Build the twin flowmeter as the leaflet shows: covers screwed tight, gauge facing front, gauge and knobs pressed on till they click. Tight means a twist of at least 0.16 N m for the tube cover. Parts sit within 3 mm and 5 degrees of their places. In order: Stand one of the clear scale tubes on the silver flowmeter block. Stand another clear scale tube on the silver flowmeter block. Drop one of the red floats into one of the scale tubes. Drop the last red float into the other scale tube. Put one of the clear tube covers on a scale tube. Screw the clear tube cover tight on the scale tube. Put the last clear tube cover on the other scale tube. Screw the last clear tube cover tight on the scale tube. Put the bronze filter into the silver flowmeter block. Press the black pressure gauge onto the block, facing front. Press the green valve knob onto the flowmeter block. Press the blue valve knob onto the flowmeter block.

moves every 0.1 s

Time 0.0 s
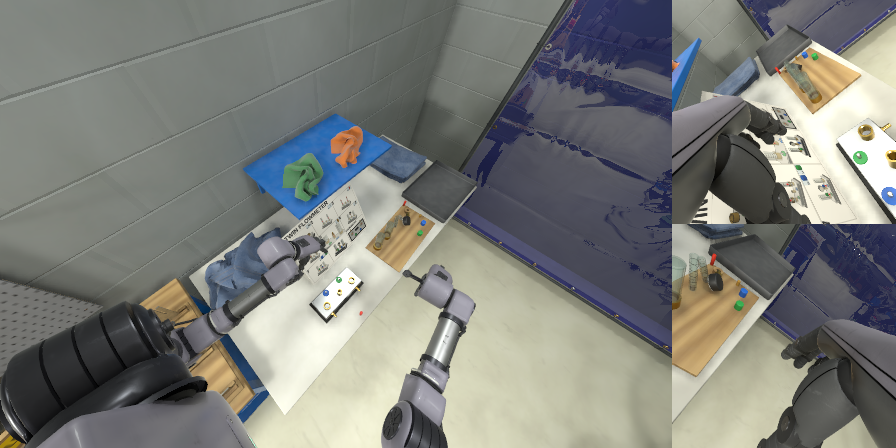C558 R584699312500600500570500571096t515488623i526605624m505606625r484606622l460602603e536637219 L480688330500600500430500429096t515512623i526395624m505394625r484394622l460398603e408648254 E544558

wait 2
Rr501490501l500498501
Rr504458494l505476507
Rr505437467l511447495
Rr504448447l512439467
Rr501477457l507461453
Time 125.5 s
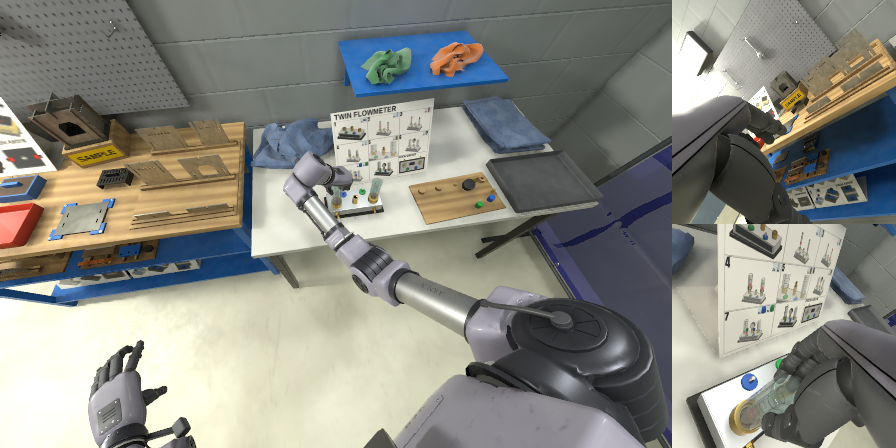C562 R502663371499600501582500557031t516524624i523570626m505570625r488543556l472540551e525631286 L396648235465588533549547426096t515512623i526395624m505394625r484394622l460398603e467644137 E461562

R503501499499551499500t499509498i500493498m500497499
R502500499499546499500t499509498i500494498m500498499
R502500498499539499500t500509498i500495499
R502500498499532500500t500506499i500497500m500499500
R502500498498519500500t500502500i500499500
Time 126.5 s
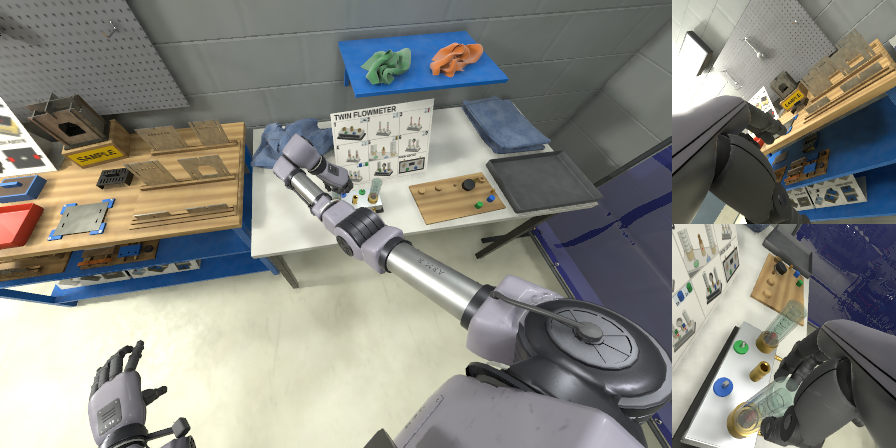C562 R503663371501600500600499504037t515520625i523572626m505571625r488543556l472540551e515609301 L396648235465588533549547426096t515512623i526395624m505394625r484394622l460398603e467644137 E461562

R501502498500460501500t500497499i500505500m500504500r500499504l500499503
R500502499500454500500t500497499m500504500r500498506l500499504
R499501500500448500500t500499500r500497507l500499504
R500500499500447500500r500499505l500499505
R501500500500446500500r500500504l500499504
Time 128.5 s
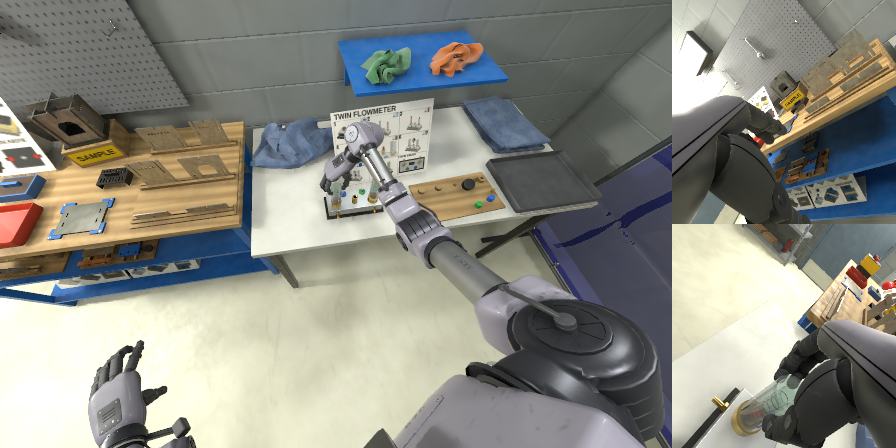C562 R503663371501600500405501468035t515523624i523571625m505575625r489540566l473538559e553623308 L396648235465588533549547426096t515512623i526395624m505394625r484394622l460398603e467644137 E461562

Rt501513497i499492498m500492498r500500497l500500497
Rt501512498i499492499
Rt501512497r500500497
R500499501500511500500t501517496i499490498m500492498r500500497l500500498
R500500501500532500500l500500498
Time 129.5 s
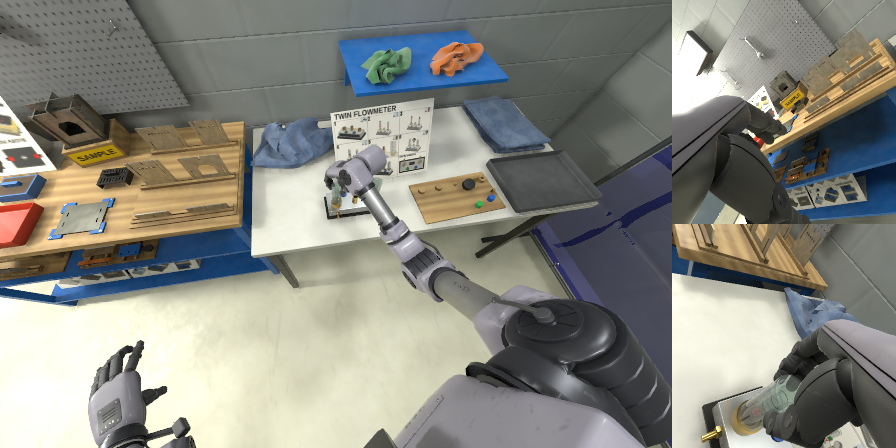C562 R503663371500600499430500571030t515526624i523570625m505571625r488541557l473539553e558639289 L396648235465588533549547426096t515512623i526395624m505394625r484394622l460398603e467644138 E461562

R502501501500552499500t501513497i499490498m500492498r500501498
R502500501500554499500t500512497i499491498m500493498r500501499l500501499
R503501500500554498500t500511497i499492498r500501499l500501499
R503501500500554498500t499510497m500494498
R503500500500552498500t499509498
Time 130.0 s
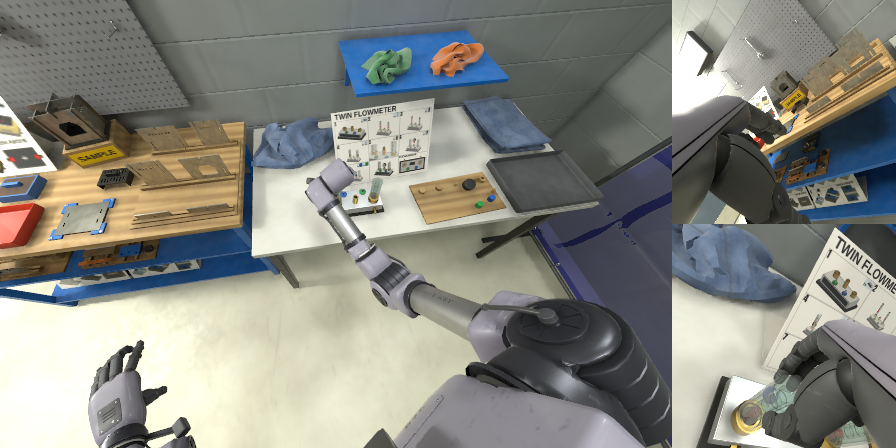C562 R502663371499600499523501597031t516525624i523570625m505571625r488543556l472540551e538640279 L396648235465588533548547426096t515512623i526395624m505394625r484394622l460398603e467644137 E461562

R504501499500552498500t499512497i499491498
R504501499500553498500t499516496i499490498m500492498
R503501498499553498500t499517496i499489498
R503501498499553498500
R503501497499549499500t499516496i499490498
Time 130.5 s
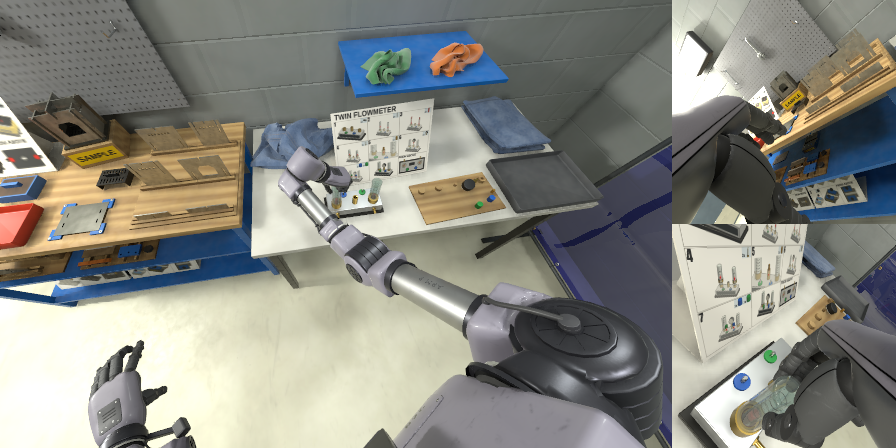C562 R502663372500600501594500534030t515524624i522569626m505570625r488543556l472540551e521625290 L396648235465588533549547427096t515512623i526395624m505394625r484394622l460398603e467644137 E461562

R503501497499542499500t499514497i499492498m500494498
R502501497498538499500t499511497i500493498m500496498
R502501496498530500500t499507499i500497499m500498499
R502500496498515500500t500501500i500500501m500499500
Rt501500500i500501500m500501500
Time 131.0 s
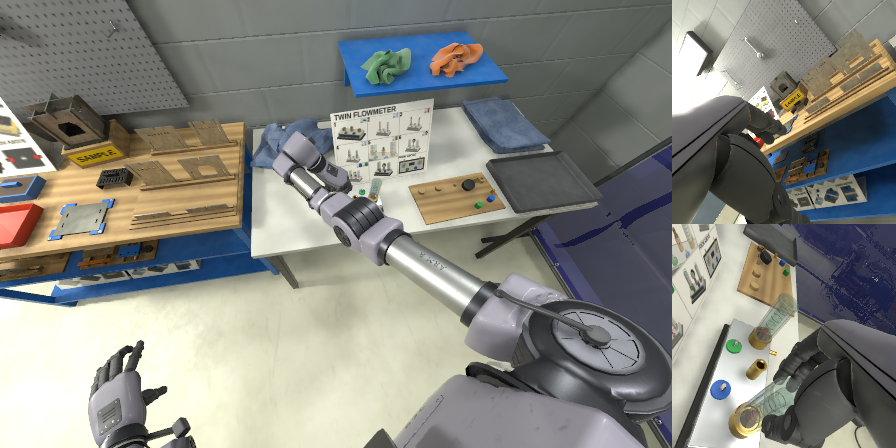C562 R503663372501600501599499484033t515522625i522569626m505570625r488543556l472540551e514603303 L396648235465588533549547426096t515512623i526395624m505394625r484394622l460398603e467644137 E461562

Ri500501500
R501501499499492500500t499501499i500501499m500502500
R501501499499478501500t499500500i500502500
R501502498499467501500t499497499i500505500m500505500
R501501498499460500500t499496500i501506500r500498504l500498504
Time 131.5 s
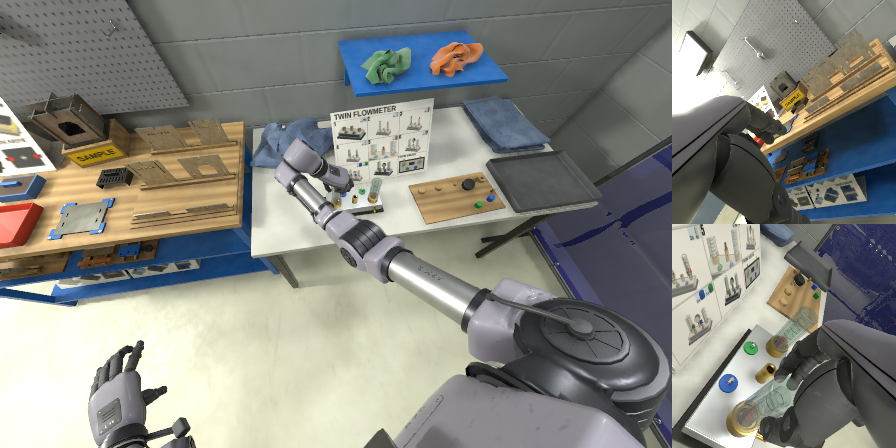C562 R503663371500600500598500520039t516519624i523573625m505574625r488543556l472540551e517616297 L396648235465588533549547426096t515512623i526395624m505394625r484394622l460398603e466644137 E461562

R500501499499453500500t499497500r500499505l500499504
R500501500499449500500t499499500i500502500r500499505l500499504
R501501500500446500500r500499506l500499505
R501500500500446500500t500501500r500499505
R500500500500446500500r500499504l500499503
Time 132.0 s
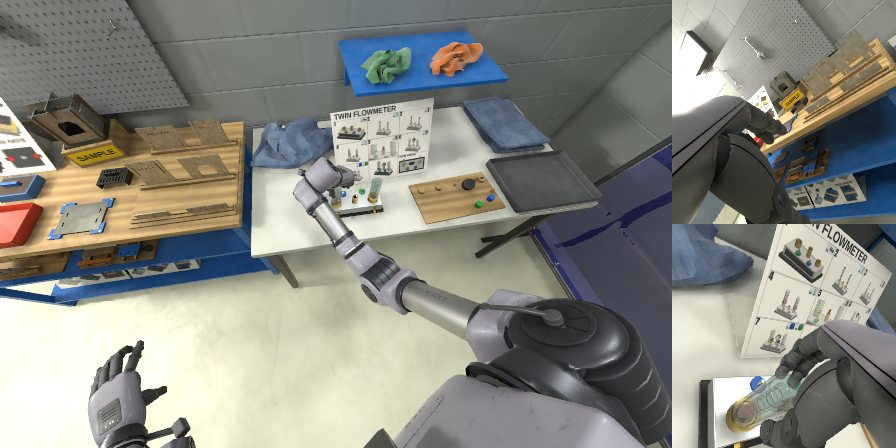C562 R503663371501600499539501592043t515517624i523576625m505576625r489541564l473538558e530637281 L396648235466588533549547426096t515512623i526395624m505394625r484394622l460398603e466644137 E461562

R500500500500447501500
R500500501500446501500l500500501
R500500501500447501500
R500500500500447501500
R500499500499447501500
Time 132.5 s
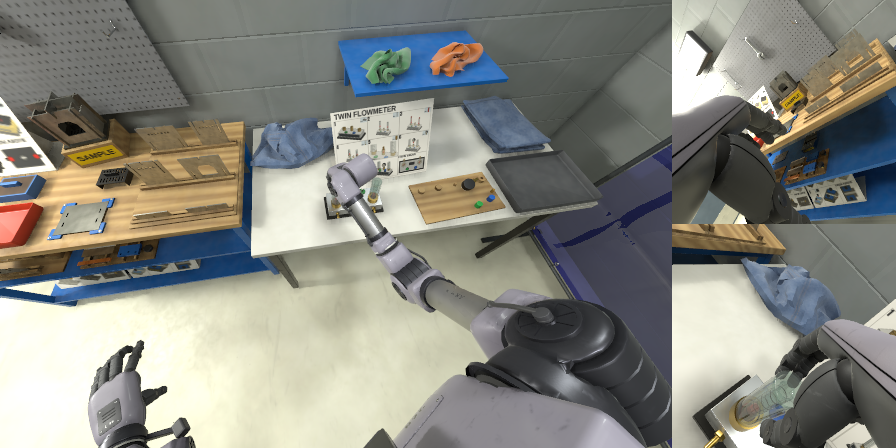C562 R503664371502600500443501582043t515518624i523576625m505576625r489540566l473538559e551642283 L396648235466588534549547426096t515512623i526395624m505394625r484394622l460398603e466644137 E461562

R499499500499447501500
R499499501499447502500
R500499501499446502500
R501499501499446501500t500503500i500496500m500497500
R500498501499448501500t500505500i500495500m500496500
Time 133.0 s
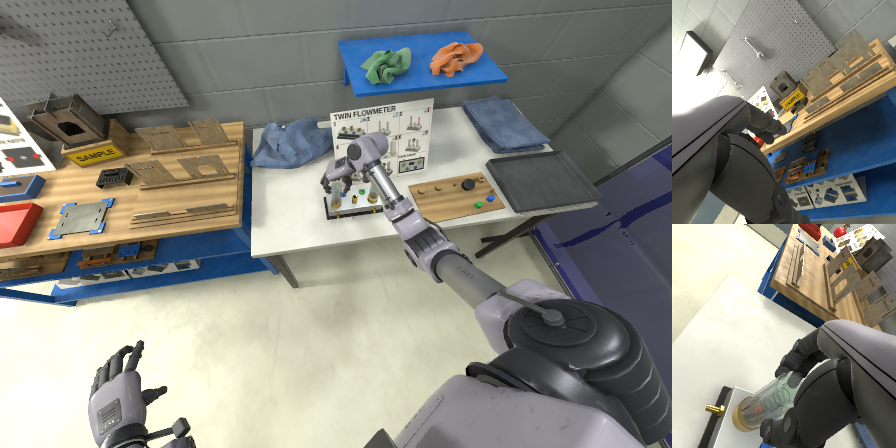C562 R503664371502600501400502496040t515519624i523574625m505575625r489540566l473538559e559631300 L396648235465588533549547426096t515512623i526395624m505394625r484394622l460398603e466644137 E461562

R499498500498459502500i500495500
R499498500498480502500t500504500i500500499m500501500
R500500499499494500500t500501500i500498500m500499500
R500500499500499500500t501511498i500494499m500495499r500500499l500500499
Rt502522494i499487498m500488497r500500497l500500497
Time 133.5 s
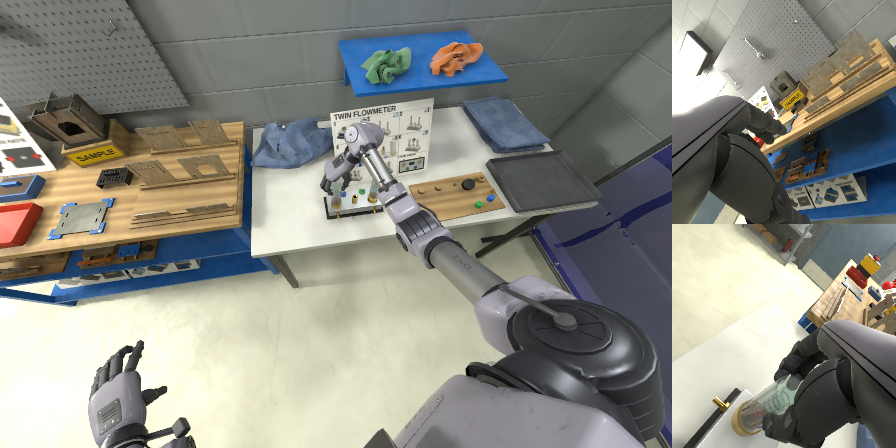C562 R503664371500600500405500469031t515525624i523570625m505572625r489540565l473538559e553623307 L396648235465588533549547426096t515512623i526395624m505394625r484394622l460398603e467644137 E461562

Rt503529490i499485496m500485495
Rt502527491m500487495r500500497
R500499501500512500500t502524492m500487496r500500497l500500498
R500500501500533499500t502522493i499488497m500488496l500500498
R500500501501548499500t503527491i499486496m500486495r500500497l500500498
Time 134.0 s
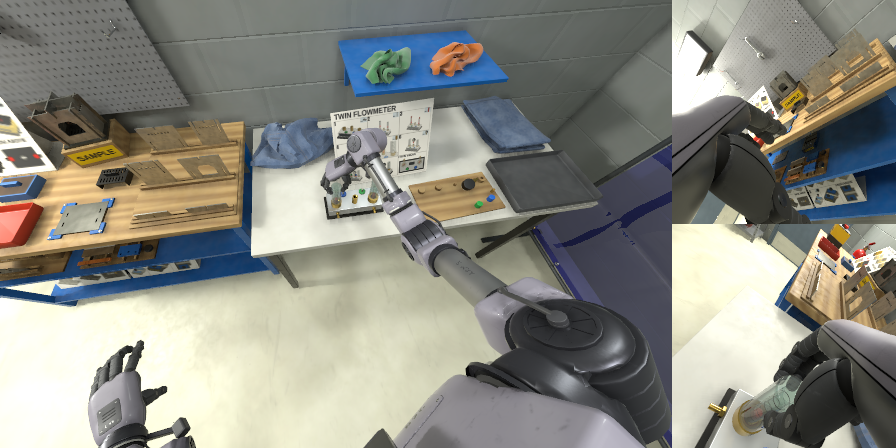C562 R503664371501600499400501501029t515526624i522569625m505571625r489540560l473538555e557628304 L396648235465588533549547426096t515512623i526395624m505394625r484394622l460398603e466644137 E461562

R501500502501552500500t503528490i499485496m500485495r500501497l500501498
R501500502501553500500l500501498
R501500502501552500500r500501498l500501498
R502500501501554500500r500501498l500501498
R503500501501553499500
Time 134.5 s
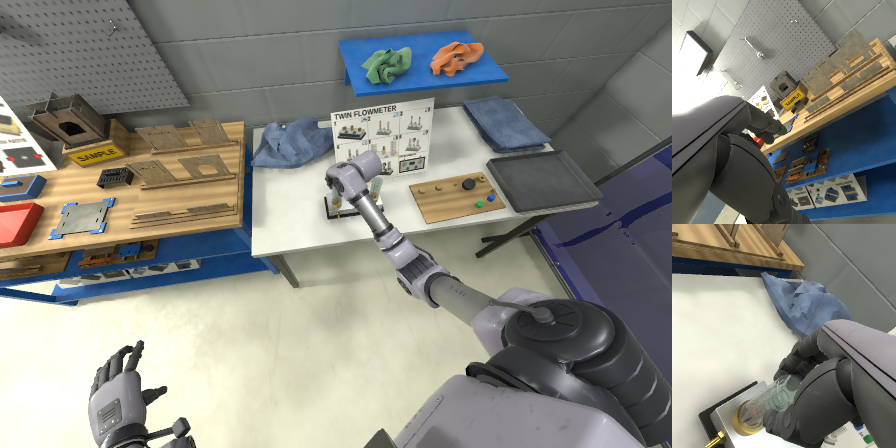C562 R502664371499600499447500585029t516526624i522569625m505571625r488542556l472539552e555641286 L396648235465588533549547426096t515512623i526395624m505394625r484394622l460398603e467644138 E461562

R503500501501552498500
R503500501500552498500
R504500500500553498500
R505500500500552498500
R505500499500541498500
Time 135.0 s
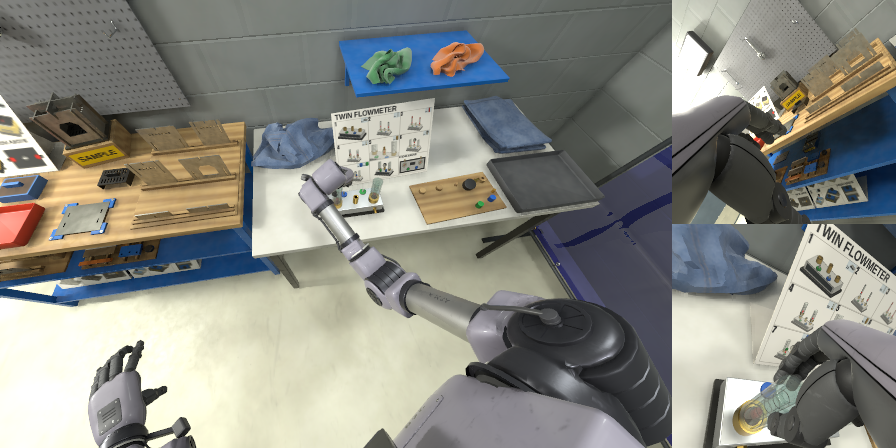C562 R502664371498600500538500592029t509527623i522569625m505572625r488542556l472540552e534639280 L396648235465588533548547426096t515512623i526395624m505394625r484394622l460398603e467644137 E461562

R506500499500521498500
Rt512528491m500483494r500501500l500501499
R508500497t515528491
Rt511528490
Rt505515497i499492498m500492498
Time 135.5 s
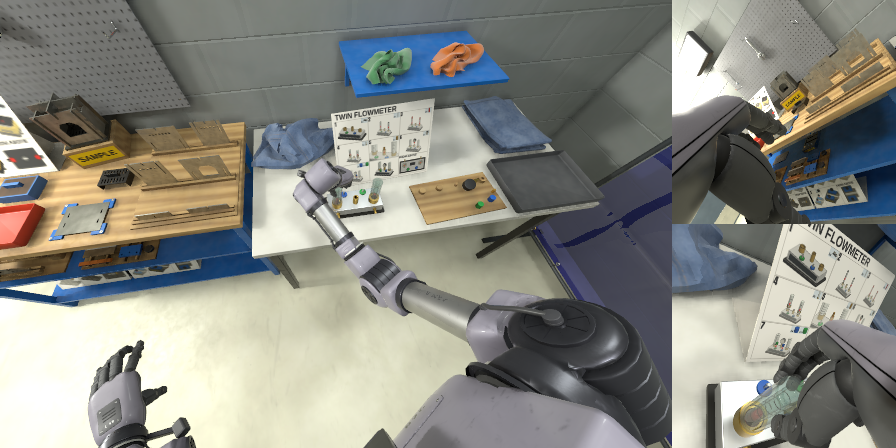C562 R502664371499600501546500589029t507526623i522569625m505571625r488543556l472540551e531637280 L396648235465588533548547426096t515512623i526395624m505394625r484394622l460398603e467644137 E461562

R507500497499501498500t499500500i500499500m500501500r500499500l500499501
R505500498499500499500i500499500
R504500499498499499500t497500499i500499499m500502500
R502500499499498499500t499500499i500499499m500502500
R501500499499498500500t500499499i500500499m500502500
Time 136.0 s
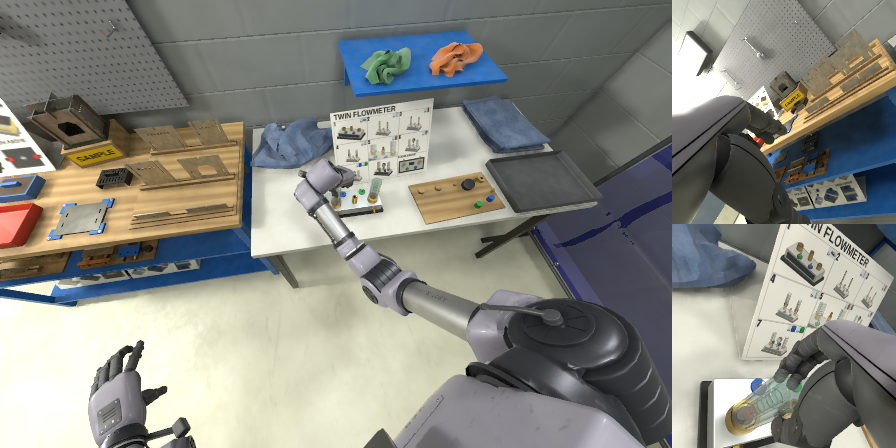C562 R503664371501600500545500589033t506524623i523571625m505573625r488542556l472540552e531637281 L396648235465588533549547426096t515512623i526395624m505394625r484394622l460398603e466644137 E461562

R500500499499498500500t500495500i500504500m500505500
Rt504491501i501507500m500508500r500499505l500499503
Rt506490501i501511500m500509500r500498506l500498505
Rt507493501i501506500m500505500r500499508l500498505
Rl500499505
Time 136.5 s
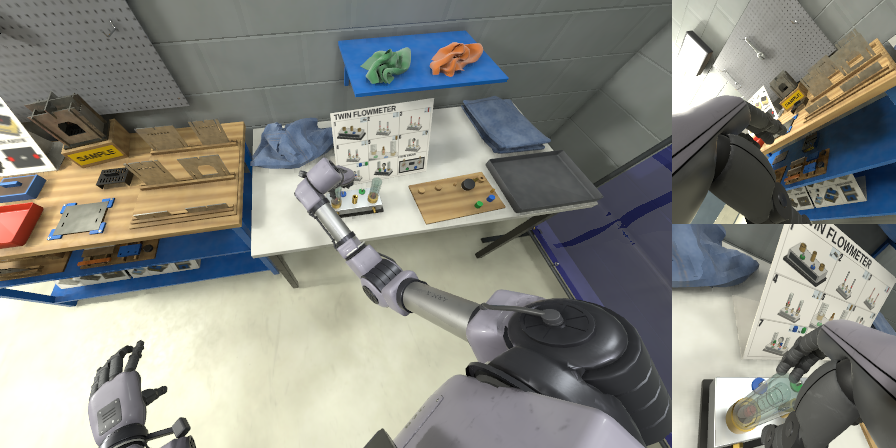C562 R503663371501600499544500590053t513514624i524581625m505583625r489540563l473538557e531637281 L396648235465588533549547426096t515512623i526395624m505394625r484394622l460398603e466644137 E461562

Rt503507500i499494500m500495500r500500504
Rt502511500i499491500m500491500
Rt501512500i499489500m500489500
Rt500510500i499489500m500489500
Rt500504500i499493500m500489500
